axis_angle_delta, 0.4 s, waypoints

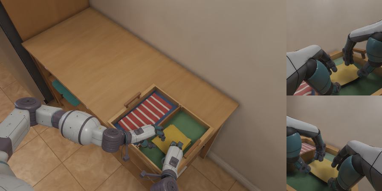R 711 -62 57, 38 35 -85, 88 13 45, 34, tips 21 31 153, 30 85 155, 6 85 154. L 709 19 57, 39 -34 -86, -89 12 -45, 34, tips 21 -31 153, 30 -85 155, 6 -85 155. Base. Camera 321 -280 1114, 41 42 -81, 70 -71 -1

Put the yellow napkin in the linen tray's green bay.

right position: -1.6 -0.1 1.6; rotation: 0.09 1.00 0.00 1.1; gripper: 4.1; thumb: 0.0 -0.4 0.0; index: 0.0 0.3 0.0; middle: 0.0 0.3 0.0
left position: -1.7 0.3 1.6; rotation: 0.09 1.00 0.00 1.1; gripper: 4.0; thumb: 0.1 0.3 0.0; index: 0.0 -0.3 0.0; middle: 0.0 -0.3 0.0
base: 0.0 0.0 0.0
